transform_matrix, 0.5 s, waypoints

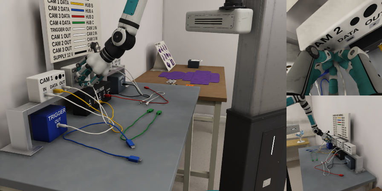R 279 637 170, 51 54 -67, -46 -49 -74, 12, tips 0 -13 143, 10 -4 141, 11 10 143, -10 10 143, -10 -3 141. Base. Camera -701 872 401, 85 -45 -29, -47 -88 0
matrix: 0.727 -0.460 0.509 0.279 -0.686 -0.488 0.539 0.637 0.000 -0.742 -0.671 0.170; gripper: 0.012; thumb: 0.000 -0.013 0.143; index: 0.010 -0.004 0.141; middle: 0.011 0.010 0.143; ring: -0.010 0.010 0.143; little: -0.010 -0.003 0.141
base: 0.000 0.000 0.000

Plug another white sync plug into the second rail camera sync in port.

matrix: 0.727 -0.460 0.510 0.276 -0.686 -0.486 0.541 0.635 -0.001 -0.743 -0.669 0.171; gripper: 0.028; thumb: 0.000 -0.024 0.147; index: 0.024 -0.008 0.146; middle: 0.015 0.020 0.146; ring: -0.014 0.020 0.146; little: -0.023 -0.008 0.146
